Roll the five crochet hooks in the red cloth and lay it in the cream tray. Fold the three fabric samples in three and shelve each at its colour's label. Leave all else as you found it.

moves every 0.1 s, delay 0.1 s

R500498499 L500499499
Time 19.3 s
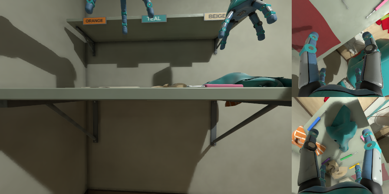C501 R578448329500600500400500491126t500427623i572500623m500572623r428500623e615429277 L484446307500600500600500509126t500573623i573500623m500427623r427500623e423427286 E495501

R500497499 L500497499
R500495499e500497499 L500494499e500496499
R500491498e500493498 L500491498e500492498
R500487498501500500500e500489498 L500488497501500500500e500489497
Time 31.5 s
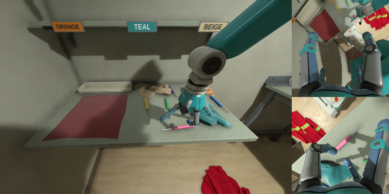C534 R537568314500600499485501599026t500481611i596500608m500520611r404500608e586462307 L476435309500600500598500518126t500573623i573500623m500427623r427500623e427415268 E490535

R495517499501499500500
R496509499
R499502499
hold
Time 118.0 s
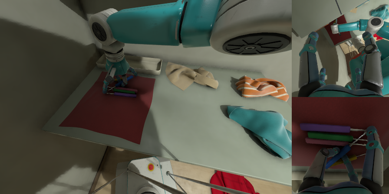C551 R471571329495600506434492575009t500489624i581500620m500511623r420500619e534501289 L479429315500600500599500514126t500573623i573500623m500427623r427500623e428409275 E492552

R501493499
R501489498500501500500
R501485498500503500500
R501484497499507500500
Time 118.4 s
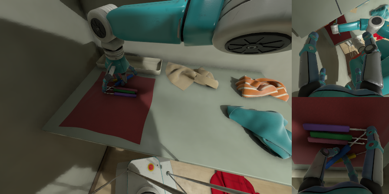C551 R472569329495600506435492575009t500489624i581500620m500511623r420500620e535501289 L479429315500600500599500514126t500573623i573500623m500427623r427500623e428409275 E492552

R500488496499511500500
R500494494500515500500
R501497493500517500500
R501497493499517500500
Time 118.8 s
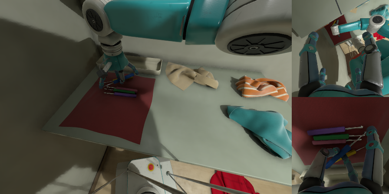C551 R472565327496600506450493586009t500489624i581500620m500511623r420500620e537502290 L479429315500600500599500514126t500573623i573500623m500427623r427500623e428409275 E492552

R500497493499517500500
R500498492500517500500t500508496m500491496r501500501
R501498492500517500500
R501498493500517500500
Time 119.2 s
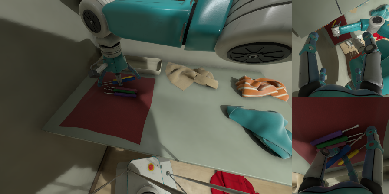C551 R472565324498600506474494596009t500489624i581500620m500511624r420500620e538504289 L479429315500600500599500514126t500573623i573500623m500427623r427500623e428409275 E492552

R500498493500517500500
R500498493500517500500
R500498493500517500500e500503498
R501498493500517500500e500503499
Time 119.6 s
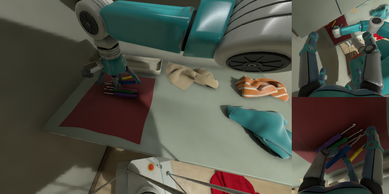C551 R472565322499600506499494600009t500489623i581500620m500511624r421500621e538507287 L479429315500600500599500514126t500573623i573500623m500427623r427500623e428408275 E492552

R501498495500514500500
R501498496500510500500
hold
hold
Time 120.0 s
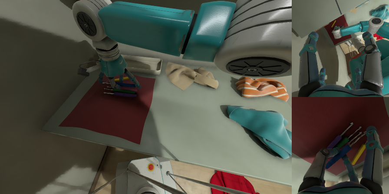C551 R473565320500600506518494598009t500489623i581500620m500511624r421500621e538508286 L479428315500600500599500514126t500573623i573500623m500427623r427500623e428408275 E492552

hold
R500501499
R500504500
R500505500
R500505500
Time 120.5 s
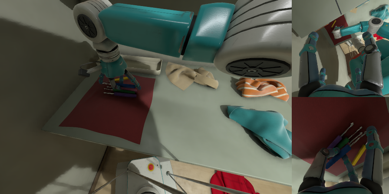C551 R473566320500600506518494598009t500489623i581500620m500511624r421500621e538508285 L479428315500600500599500514126t500573623i573500623m500427623r427500623e428408275 E492552

R500505500
R500504500
hold
hold
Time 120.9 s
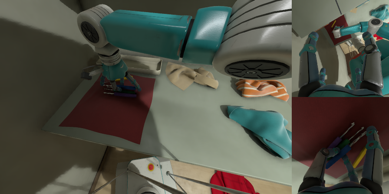C551 R473569320500600506518494598009t500489623i581500620m500511624r421500621e537508285 L479428315500600500599500514126t500573623i573500623m500427623r427500623e428408275 E492552

hold
R501499499t500504498i499500500m500495498
Rt500500501i500500501m500499500
Rt500498500i501500500m500501500
Rt500497500i499500500m500503500
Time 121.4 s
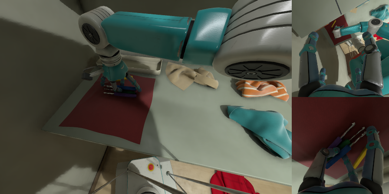C551 R473569320500600506518494598010t500489624i581500619m500512624r421500621e537509285 L479428315500600500599500514126t500573623i573500623m500427623r427500623e428408275 E492552

Rt500496499i501500499m500504499
Rt500495499i504500497m500506499r495500497
Rt500497499i511500493m500504499r489500493
Rt500499500i512500492m500502500r489500493
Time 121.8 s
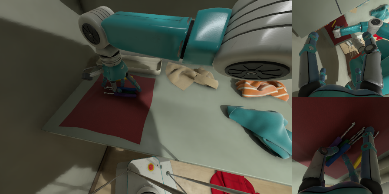C551 R473569320500600506518494598017t500484623i579500621m500515624r421500620e537509285 L479428315500600500599500514126t500573623i573500623m500427623r427500623e428408275 E492552

Rr489500492
Ri510500492r491500493
hold
hold
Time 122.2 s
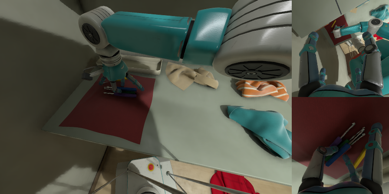C551 R473569320500600506518494598021t500483623i589500614m500517624r408500612e537509285 L479428315500600500599500514126t500573623i573500623m500427623r427500623e428408275 E492552

Ri505500495
Ri503500497r499500499
Ri503500497
Ri503500497
hold
R500493499t500495500m500505500
R499485499
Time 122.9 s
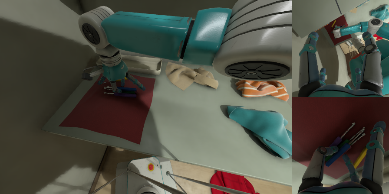C551 R473569320500600506518494598020t500483623i592500612m500517624r404500609e537509285 L479428315500600500599500514126t500573623i573500623m500427623r427500623e428408275 E492552

R500483500t500493500m500507500
R501489501t500487500m500513500
R501494503500500501500t500494500m500506500
R501495505t500489500m500512500
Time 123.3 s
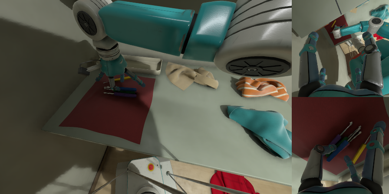C551 R473564320500600506518494598035t500476623i592500612m500524624r404500609e538508286 L479428315500600500599500514126t500573623i573500623m500427623r427500623e428408275 E492552

R502496507500500502500t500497500m500504500
R502497509501500503500t500489500m500511500
R502498508t500496499m500505499
R502499506500500502500t500488499m500512499
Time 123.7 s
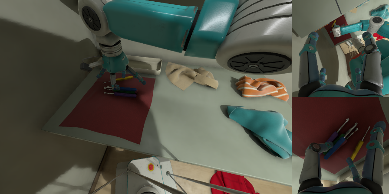C551 R473563324497600506518494598053t500466624i592500612m500533624r404500609e539507287 L479428315500600500599500514126t500573623i573500623m500427623r427500623e428408275 E492552

R501499504t500484500m500517500
Rt500476500m500524500
Rt500472500m500528500
Rt500480500m500523499
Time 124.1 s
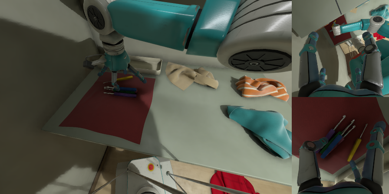C551 R474564326495600506518495598088t500449624i592500612m500550624r404500609e540507287 L479428315500600500599500514126t500573623i573500623m500427623r427500623e428408275 E492552

Rm500514499
Rt500496499
Rt500498500
hold
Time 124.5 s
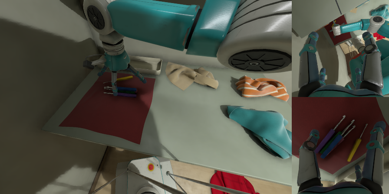C551 R474563326495600506518495598126t500429623i592500612m500573623r404500609e540507287 L479428315500600500599500514126t500573623i573500623m500427623r427500623e428408275 E492552

hold
R499500500500500501500
R498503501498500502500
R497505501497500502500
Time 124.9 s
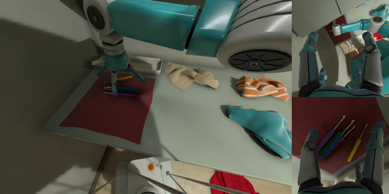C551 R474564326495600506518495598126t500427623i592500612m500573623r404500609e540507287 L479428315500600500599500514126t500573623i573500623m500427623r427500623e428408275 E492552

R497506502497500502500
R498507501498500502500
R499507500
R499508499
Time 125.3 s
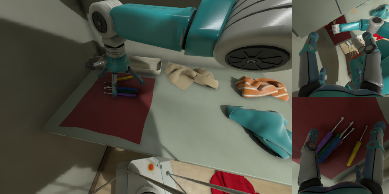C551 R472567327492600502518500598126t500427623i592500612m500573623r404500609e538506287 L479428315500600500599500514126t500573623i573500623m500427623r427500623e428408275 E492552

R500508499
R500505499
hold
R500499500
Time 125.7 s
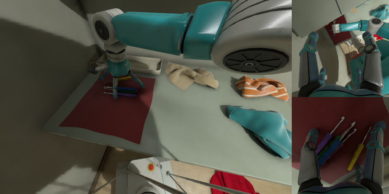C551 R472571327492600502518500598126t500427623i592500612m500573623r404500609e536506286 L479428315500600500599500514126t500573623i573500623m500427623r427500623e428408275 E492552

hold
Rt500501500m500499500
R500498498t500502500m500497501
R501498497t500506502i502500498m500491503r503500503
R501498497t500504500i504500496m500495500r499500500
